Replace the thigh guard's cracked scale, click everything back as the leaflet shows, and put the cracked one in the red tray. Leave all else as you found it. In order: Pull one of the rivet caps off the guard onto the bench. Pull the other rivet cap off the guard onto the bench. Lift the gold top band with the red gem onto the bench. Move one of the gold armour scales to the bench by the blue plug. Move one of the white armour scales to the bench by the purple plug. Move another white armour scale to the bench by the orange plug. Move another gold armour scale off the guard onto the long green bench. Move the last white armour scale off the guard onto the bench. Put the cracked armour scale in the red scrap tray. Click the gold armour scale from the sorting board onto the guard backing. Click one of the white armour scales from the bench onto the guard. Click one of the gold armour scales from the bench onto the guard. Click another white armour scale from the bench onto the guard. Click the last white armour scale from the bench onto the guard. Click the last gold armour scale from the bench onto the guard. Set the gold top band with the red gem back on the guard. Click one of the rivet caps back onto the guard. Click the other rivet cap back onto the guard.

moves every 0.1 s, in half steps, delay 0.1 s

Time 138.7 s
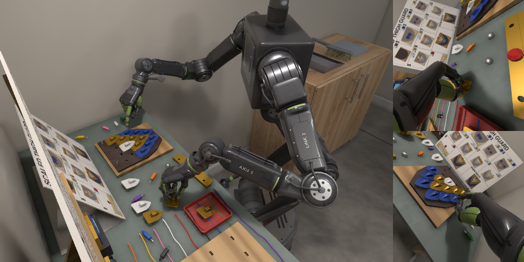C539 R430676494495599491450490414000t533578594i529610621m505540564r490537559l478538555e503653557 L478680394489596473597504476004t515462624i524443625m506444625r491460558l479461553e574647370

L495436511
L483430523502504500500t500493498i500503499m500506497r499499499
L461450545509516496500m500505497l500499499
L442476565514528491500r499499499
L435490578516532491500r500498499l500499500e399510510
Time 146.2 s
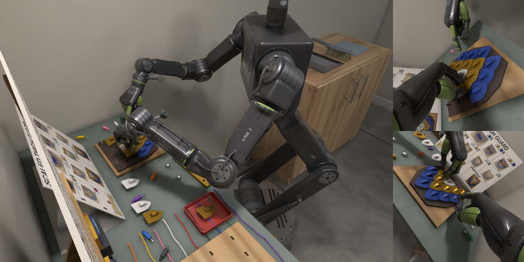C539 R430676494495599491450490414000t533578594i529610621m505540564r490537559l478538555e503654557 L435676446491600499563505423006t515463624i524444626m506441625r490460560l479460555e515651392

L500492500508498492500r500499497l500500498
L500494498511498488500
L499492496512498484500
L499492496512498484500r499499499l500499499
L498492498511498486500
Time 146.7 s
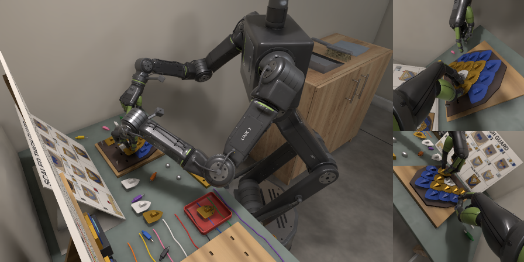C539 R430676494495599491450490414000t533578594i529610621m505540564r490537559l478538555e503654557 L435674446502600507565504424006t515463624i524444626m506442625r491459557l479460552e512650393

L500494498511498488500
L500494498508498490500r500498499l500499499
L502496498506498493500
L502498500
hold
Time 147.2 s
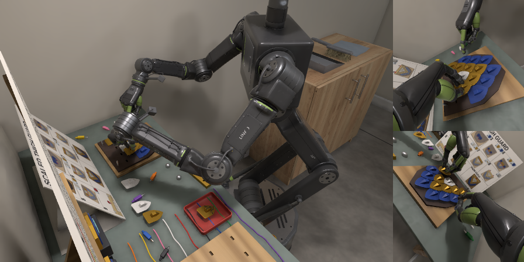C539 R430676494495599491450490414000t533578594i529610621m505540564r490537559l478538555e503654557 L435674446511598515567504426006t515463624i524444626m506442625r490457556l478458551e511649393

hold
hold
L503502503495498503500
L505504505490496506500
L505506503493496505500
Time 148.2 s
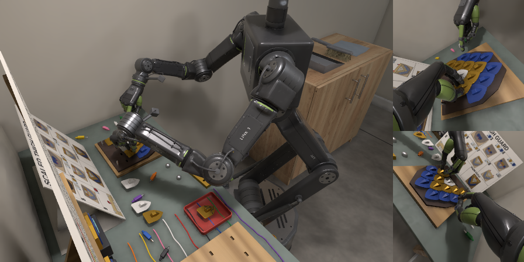C539 R430676494495599491450490414000t533578594i529610621m505540564r490537559l478538555e503654557 L435677446508599511568503427006t515463624i524444626m506441625r490457556l478458551e512651393

L502508500
L502506500
L502506500
L504504501500500500500
hold
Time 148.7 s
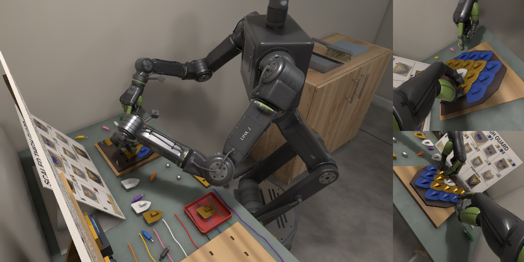C539 R430676494495599491450490414000t533578594i529610621m505540564r490537559l478538555e503654557 L435678446507599511569503427006t515463624i524444626m506442625r490457556l478458551e513651393

hold
L502502500t501495499i499503499m500503499
Lt499500500i500500501m500501500
L502500500t500502500i500498500m500498500
L504496501t500504500i500496500m500495500
L503478497t500506500i500492499m500493500r500501502l500501501
L504458491500500502500t500506500i500492499r500503503l501503503
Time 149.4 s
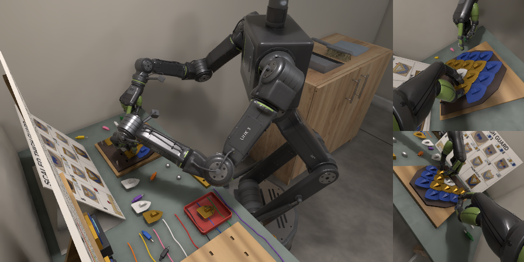C539 R430676494495599491450490414000t533578594i529610621m505540564r490537559l478538555e503654557 L435675445507599511569503427017t515469624i524438626m507436625r490458557l478459551e512651393

L511456470493502511500t500503500i500495499m500498500r500502506l501502505
L518470447486506517500i500499500r500501504
L523486427481508522500m500501500l500500502
L521496415480508526500r500499504l500500502
L521502415479510528500
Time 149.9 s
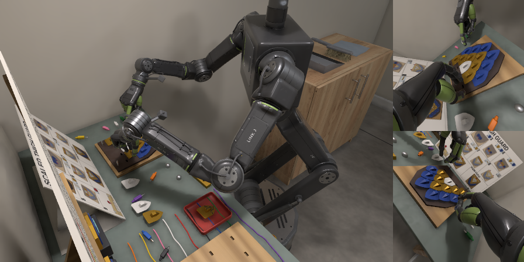C539 R430676494495599491450490414000t533578594i529610621m505540564r490537559l478538555e503654557 L439670429491600498564504423020t515471624i524435625m507435625r490459562l478461556e521647381

L522502421480510526500
L517508440483506519500r500500502l500500502e550496468
L513518460489504512500r500501501
L507532479494502507500
L504536491l501500501
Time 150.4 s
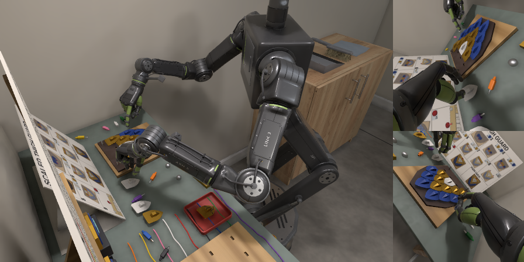C539 R430676494495599491450490414000t533578594i529610621m505540564r490537559l478538555e503653557 L442675414474596487559505419020t515471624i524435625m507435625r490459566l478461559e534647373

L504524499
hold
L502500502
hold
hold
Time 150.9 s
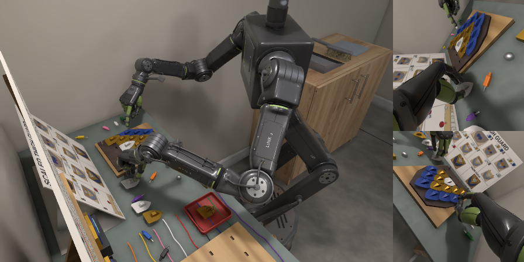C539 R430676494495599491450490414000t533578594i529610621m505540564r490537559l478538555e503653557 L442679413474596487559505419020t515471624i524435625m507435625r490460566l479461559e535647373

hold
L497502503500494500500
L495506503500490500500
L496508501
L498510498500498500500
L498510498
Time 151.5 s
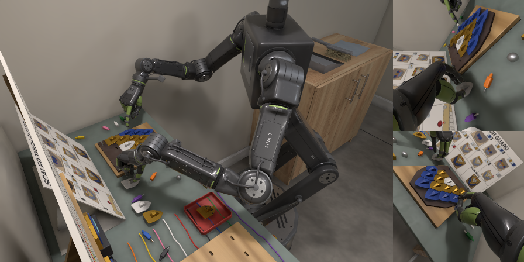C539 R430676494495599491450490414000t533578594i529610621m505540564r490537559l478538555e503653557 L441680413475596486562505422020t515471624i524435625m507435625r490460566l479461559e535649374

L498508498
L500504500
L500502502
hold
hold
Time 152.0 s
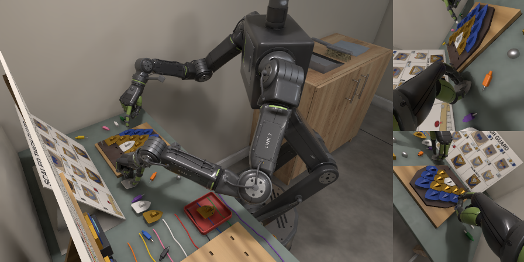C539 R430676494495599491450490414000t533578594i529610621m505540564r490537559l478538555e503653557 L440683413475596486563505422020t515471624i524435625m507435625r490460566l479461559e535649375

hold
L504498501t500496500i500505500m500504500
hold
Li500505500m500504500
Lt500497500i500505500m500504500
Lt500497500i500505500m500504500
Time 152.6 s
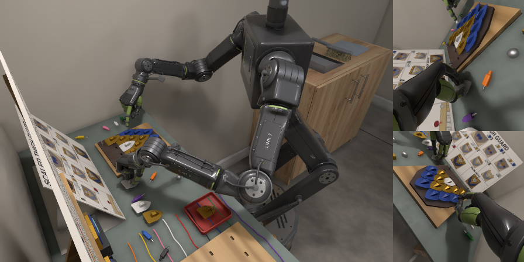C539 R430676494495599491450490414000t533578594i529610621m505540564r490537559l478538555e503653557 L440683413475596486563505422011t515467624i524441626m507440625r490460566l479461559e535649375

Lt500497500i500506500m500504500
Lt500501500i500506500m500505500
Lt501497499i499502499m500501499
Lt501492498i498503498m499502499r500500498l500500499
Lt502486496i498503498m499502498r500500497l500500497
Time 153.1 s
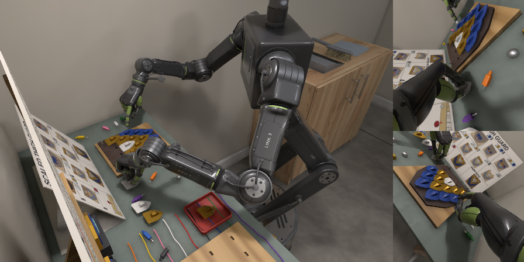C539 R430676494495599491450490414000t533578594i529610621m505540564r490537559l478538555e503653557 L440683413475596486563505422007t515466624i524445626m506443625r490460565l479461559e535649375

Li499505498m499504498
L503496503t501488496i499507498m500505498r500500497
Lr500500497l501499498
L503492503l501499498
L503484503r500500497l501499498
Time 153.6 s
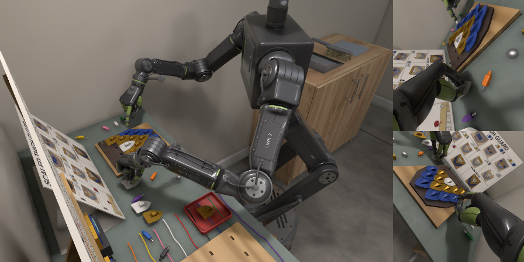C539 R430676494495599491450490414000t533578594i529610621m505540564r490537559l478538555e503653557 L441682413475596486563505422006t515464624i524445626m506443625r490460561l479460555e535649375

L503468503l500500498
L501452506r500499497l500500498
L494438517500500498500
L486436534503500495500l500499498
L470456561509500488500r499499498
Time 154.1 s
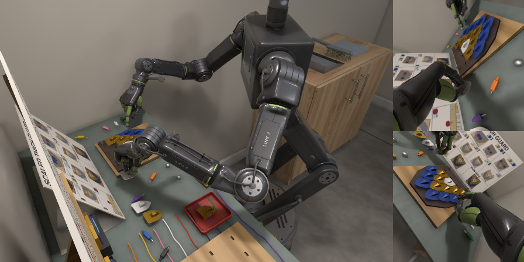C539 R430676494495599491450490414000t533578594i529610621m505540564r490537559l478538555e503653557 L439670416477596487563505422006t515464624i524445626m506443625r491459558l479460552e529646375

L454480584515502481500
L446492594515504479500
L446494594515502479500t501489497r500498499l500499499
L448496593517502479500
L453498590517502481500
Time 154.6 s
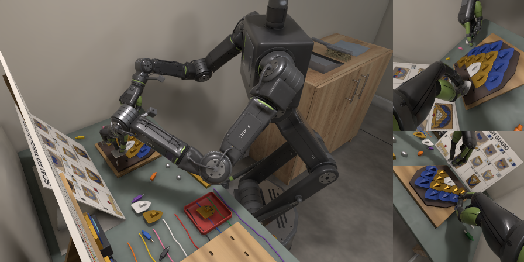C539 R430676494495599491450490414000t533578594i529610621m505540564r490537559l478538555e503653557 L425668441497600502562503421006t515464624i524445626m506443625r490457556l478458551e506644394

L460504577512502484500
L468510560509502488500
L482522535506500493500
L495530515
L502524502
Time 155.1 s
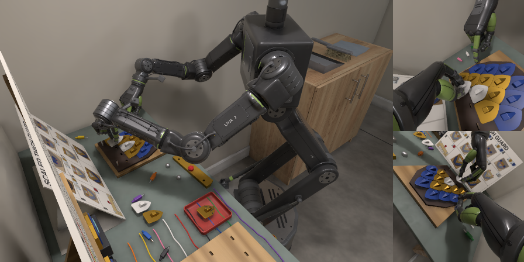C539 R430676494495599491450490414000t533578594i529610621m505540564r490537559l478538555e503653557 L418672455507599509561503421006t515464624i524445626m506443625r490457556l478458550e497641407

hold
hold
hold
hold
L502504498502502498500
L502510498505504497500
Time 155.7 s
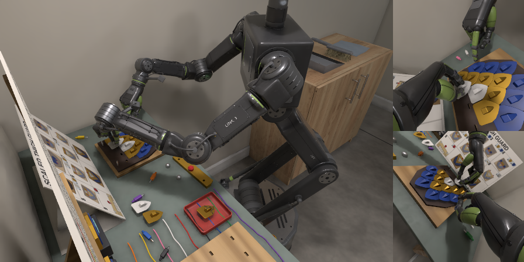C539 R430676494495599491450490414000t533578594i529610621m505540564r490537559l478538555e503653557 L418674455507599509561503421006t515464624i524445626m506443625r490457556l478458550e497642407

L502510498503502497500
L502508500
L502508500
L504510501
L502512500
